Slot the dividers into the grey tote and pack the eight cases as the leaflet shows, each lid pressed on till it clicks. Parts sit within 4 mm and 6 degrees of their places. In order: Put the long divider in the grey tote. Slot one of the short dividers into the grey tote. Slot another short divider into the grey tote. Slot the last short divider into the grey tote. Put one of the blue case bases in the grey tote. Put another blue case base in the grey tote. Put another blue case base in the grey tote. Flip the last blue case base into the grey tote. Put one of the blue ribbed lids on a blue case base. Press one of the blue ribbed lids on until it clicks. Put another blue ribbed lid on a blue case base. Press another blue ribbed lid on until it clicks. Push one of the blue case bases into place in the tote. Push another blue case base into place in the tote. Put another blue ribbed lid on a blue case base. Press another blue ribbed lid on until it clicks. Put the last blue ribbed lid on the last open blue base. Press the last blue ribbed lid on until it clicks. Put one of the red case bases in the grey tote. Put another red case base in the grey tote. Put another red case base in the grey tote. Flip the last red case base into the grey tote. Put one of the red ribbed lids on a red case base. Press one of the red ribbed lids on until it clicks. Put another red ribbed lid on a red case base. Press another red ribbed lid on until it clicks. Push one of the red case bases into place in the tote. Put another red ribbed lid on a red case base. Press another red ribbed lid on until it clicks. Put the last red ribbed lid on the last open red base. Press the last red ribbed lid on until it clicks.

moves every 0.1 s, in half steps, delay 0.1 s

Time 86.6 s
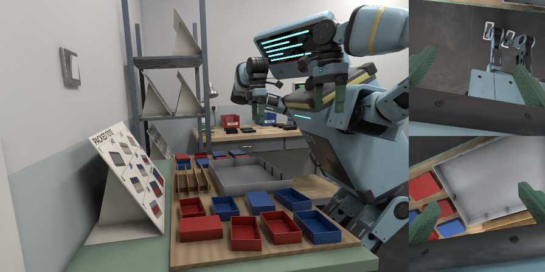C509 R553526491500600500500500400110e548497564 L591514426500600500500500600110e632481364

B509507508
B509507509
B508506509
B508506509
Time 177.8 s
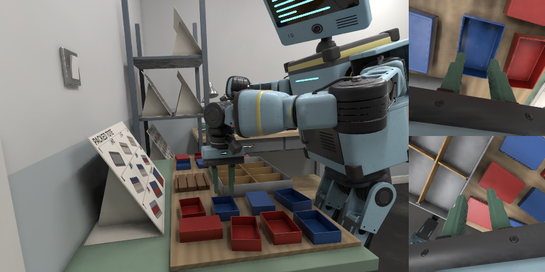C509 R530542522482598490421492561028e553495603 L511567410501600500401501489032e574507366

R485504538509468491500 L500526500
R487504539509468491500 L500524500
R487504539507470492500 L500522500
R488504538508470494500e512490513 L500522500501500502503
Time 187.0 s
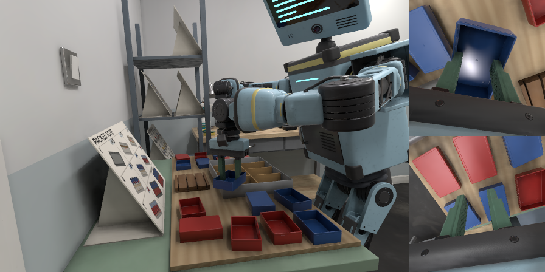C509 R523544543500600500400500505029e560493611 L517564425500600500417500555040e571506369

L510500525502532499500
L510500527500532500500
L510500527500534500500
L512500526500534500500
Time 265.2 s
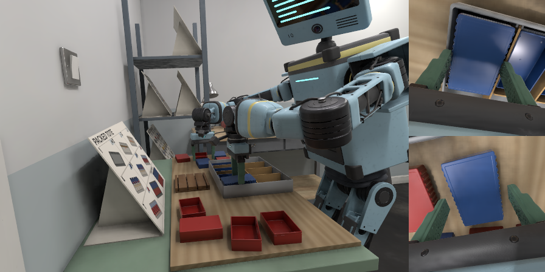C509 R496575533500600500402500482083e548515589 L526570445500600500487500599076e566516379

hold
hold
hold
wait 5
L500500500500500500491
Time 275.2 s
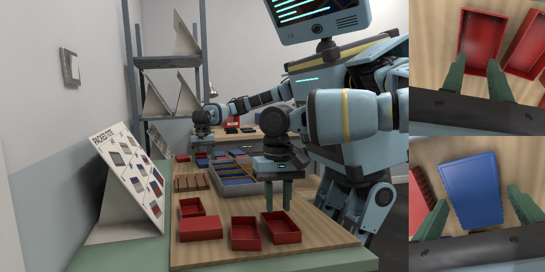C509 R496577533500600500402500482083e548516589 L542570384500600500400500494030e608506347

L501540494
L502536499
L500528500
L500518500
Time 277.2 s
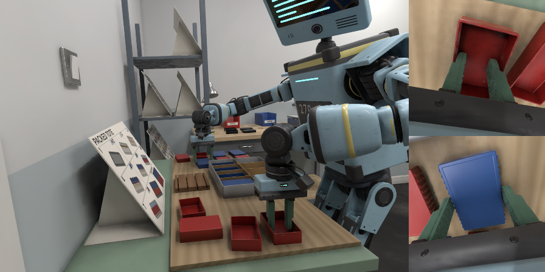C509 R496577533500600500402500482069e548516589 L542580383500600500400500492030e609508347

R500466500
R500456497
R502452499
R503452498499496498500
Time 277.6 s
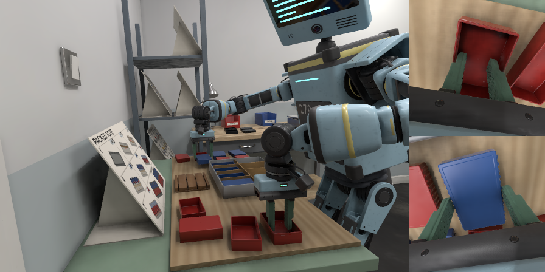C509 R496571533500600500402500482069e548513590 L542580383500600500400500492030e609508347

R509462491499486498500
R514474485502474499500
R517486480500468500500 L500500500
R518496477500468500500
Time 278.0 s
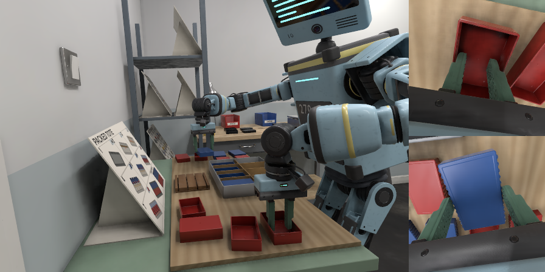C509 R498562531500600500404500472069e547510590 L542580383500600500400500492030e609508347

R519500479500468500500
R517500480500466500500
R517500480500466500500e495492494
R516500478500466500500
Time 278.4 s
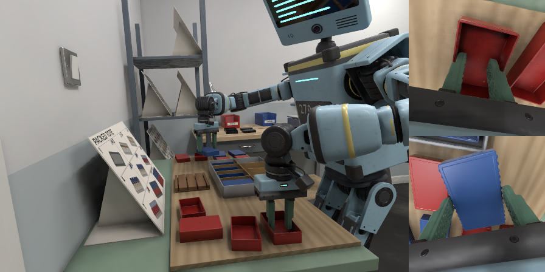C509 R502562527500600500414500448069e547509589 L542579383500600500400500492030e609508347

R515498479500468500500
R516502478500468500500
R516500478500466500500
R516500478500466500500
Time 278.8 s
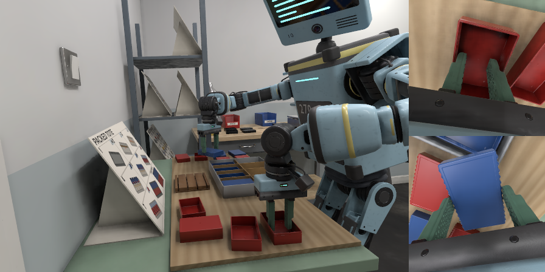C509 R505562522500600500430500429069e546508587 L542580383500600500400500492030e609508347

R517498480500468500500
R517500480499468498500
R516500478499466498500
R518500477500466500500
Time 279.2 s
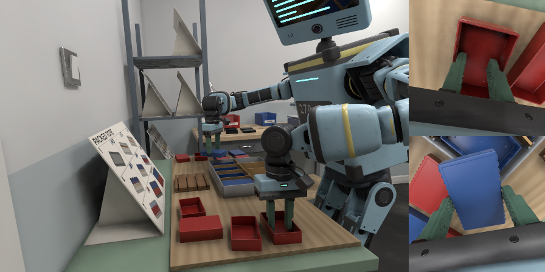C509 R509562517500600500450500413069e545508585 L542579383500600500400500492030e609508347

R519500479500468500500
R517500480500468500500
R516500478500466500500
R516500478500466500500
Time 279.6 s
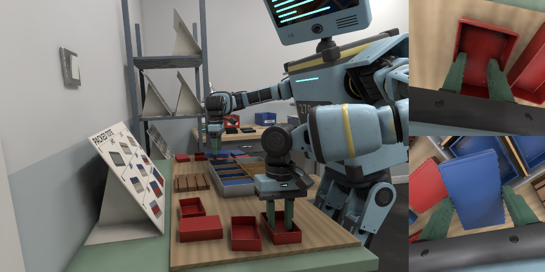C509 R513562513500600500474500403069e544508583 L542579383500600500400500492030e609508347

R516500478500468500500
R516502478500468500500
R517506480500468500500
R515512484500472500500
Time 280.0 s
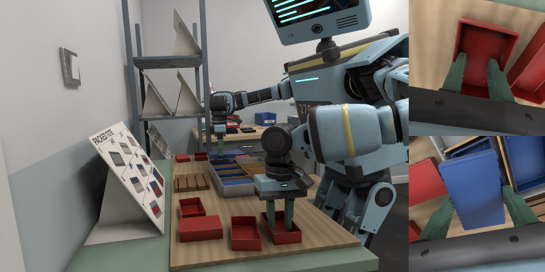C509 R516562508500600500499500400069e542508580 L542579383500600500400500492030e609508347

R507520490500484500500
R502526496
R500522500
R500516500
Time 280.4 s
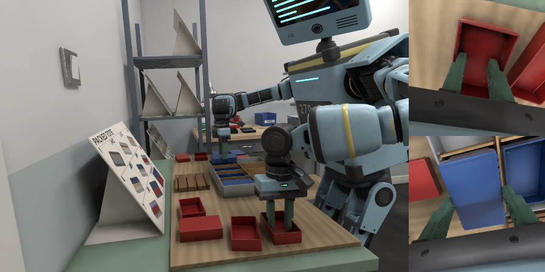C509 R518566505500600500512500401069e542510578 L542579383500600500400500492030e609508347

R500510500
R500506500
hold
hold
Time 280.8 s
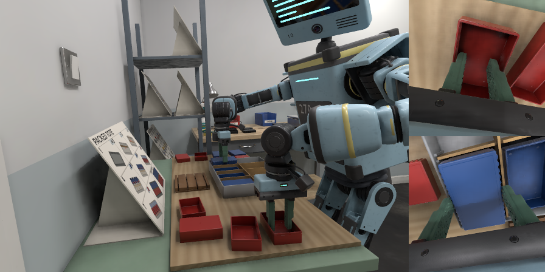C509 R518568505500600500512500401069e542511578 L542579383500600500400500492030e609508347

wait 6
R500502500
R498504501
R500504503
R501504502
R500504500
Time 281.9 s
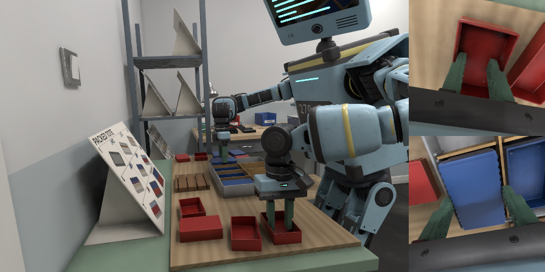C509 R518569506500600500512500401069e543512578 L542580383500600500400500492030e609508347

R500504500
R500506500
hold
R500508500
hold
R501510502
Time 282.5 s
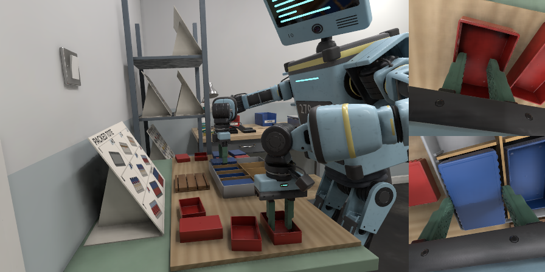C509 R518570506500600500512500401069e543512578 L542580383500600500400500492030e609508347

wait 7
R500508500
R500506500
R500502500501500502500
R500500500
R502498499502500503500
R502496499505500506500
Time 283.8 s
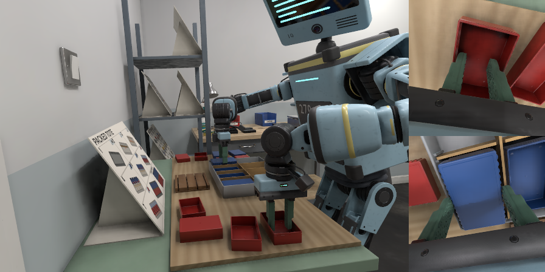C509 R518569506500600500512500401069e543512578 L542580383500600500400500492030e609508347

R502494499508500507500
R502494499506500505500
R502498499505500504500
R503504500
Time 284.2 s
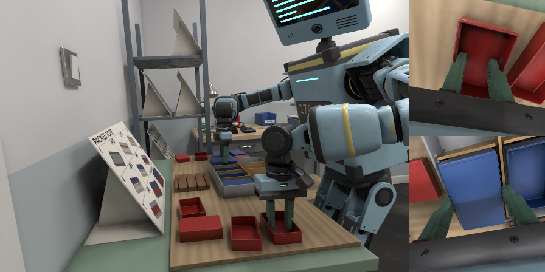C509 R518568505495600505512506401069e542511576 L542579383500600500400500492030e609508347

hold
R500504500
hold
R498504501
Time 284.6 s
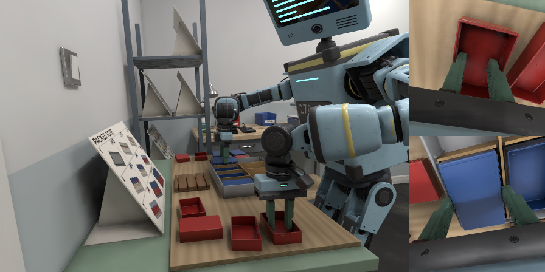C509 R519569505495600506512506401069e542511576 L542579383500600500400500492030e609508347

hold
hold
R500500500
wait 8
R498500501
R497500502
hold
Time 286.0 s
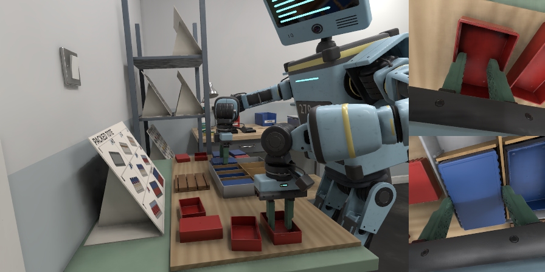C509 R518569505495600505512506401069e542511576 L542579383500600500400500492030e609508347

R498500501
hold
R497502500499500498500
R498502501498500497500
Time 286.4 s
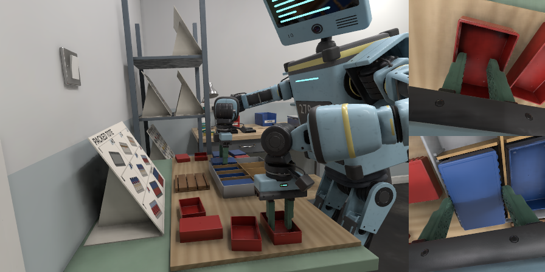C509 R518570506495600506512506401069e542511576 L542579383500600500400500492030e609508347

R500502500495500496500
R500502500495500496500
R501504502496500495500
R501504502498500497500
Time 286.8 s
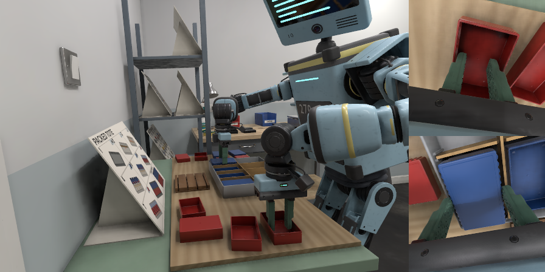C509 R518570506498600502512503401069e542512577 L542579383500600500400500492030e609508347

R498504501496500498500
R499502498
hold
R500500497
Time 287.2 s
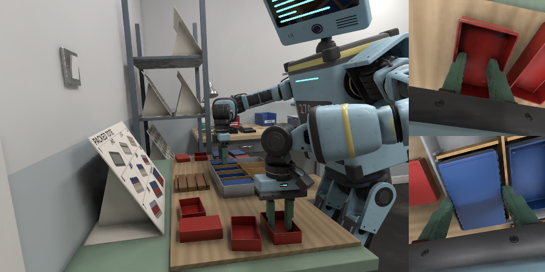C509 R518571506499600500512501401069e543512578 L542579383500600500400500492030e609508347

hold
hold
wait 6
R500500500500500500514
R500500500500500500506
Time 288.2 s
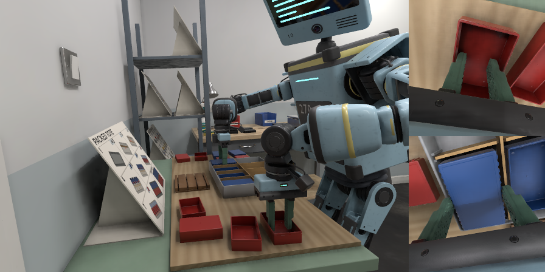C509 R518571505499600500512501401069e543512578 L542579383500600500400500492030e609508347

hold
hold
hold
hold
R500500500499500498491
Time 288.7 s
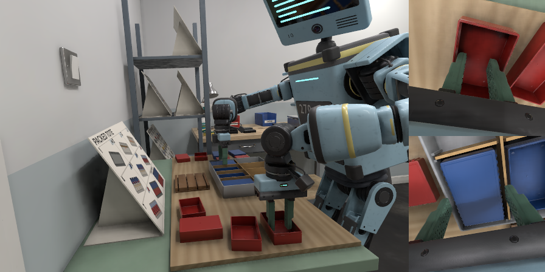C509 R518571505499600500512501401075e543512578 L542579383500600500400500492030e609508347

R500500500499500498472
hold
R502500499499498498483
R502502499
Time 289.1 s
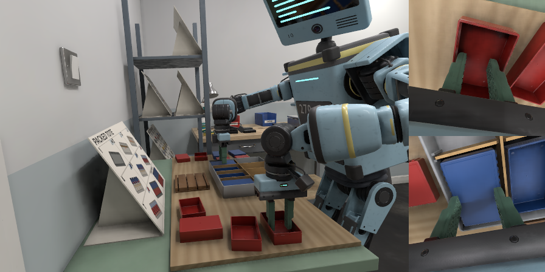C509 R518571505500600500512500401047e543512578 L542579383500600500400500492030e609508347

R502506499
R501508502
R501510502
R501510502
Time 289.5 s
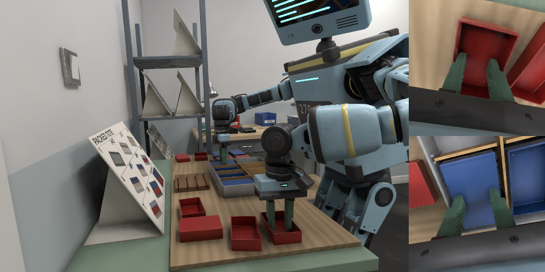C509 R518572505500600499513499401036e543513578 L542580383500600500400500492030e609508347

R500512500
R500512500
R500510500
R500512500
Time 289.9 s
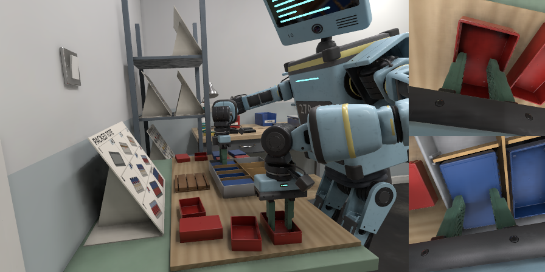C509 R518573505500600499513499401036e543514578 L542580383500600500400500492030e609508347

R500514500
R500518500
R500520500
hold
R500522500
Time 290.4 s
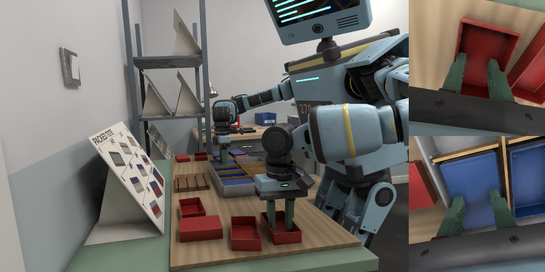C509 R518573505500600500513500401036e543514578 L542580383500600500400500492030e609508347

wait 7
R500518500
R500512500
R500504500
R502492499500500500494
R501478492
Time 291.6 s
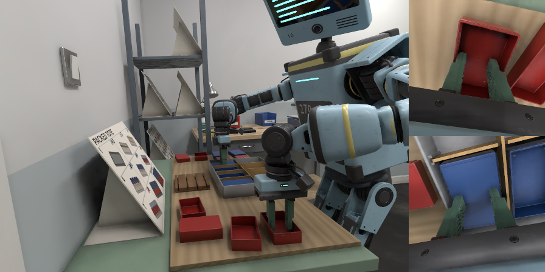C509 R518573505500600500513500401036e543514578 L542580383500600500400500492030e609508347

R502468476
R507480448
R509496424
R510508419
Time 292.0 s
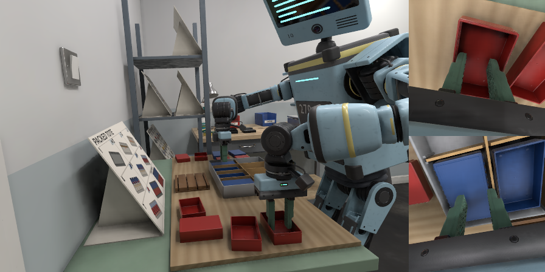C509 R519568500500600500513500401030e541512573 L542579383500600500400500492030e609508347

R509512431
R506522461
R502532489500500500500
R500536500
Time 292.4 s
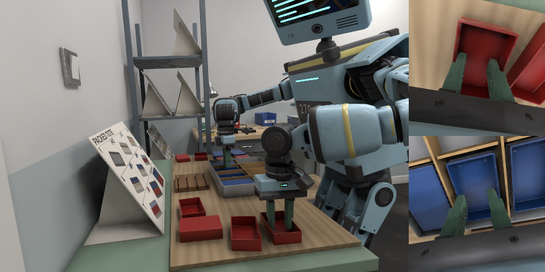C509 R520571485500600500513500401030e539514560 L542579382500600500400500492030e609508347

R500532500
R502522499
R500514500
R500508500
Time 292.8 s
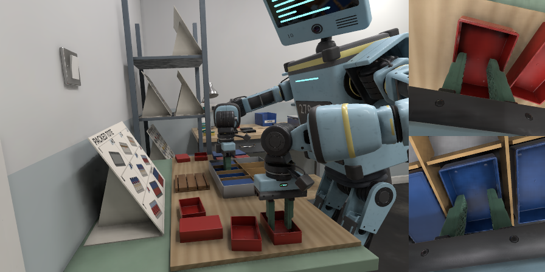C509 R520578485500600500513500401030e540517559 L542579383500600500400500492030e609508347

hold
hold
hold
R500500500500500500515
hold
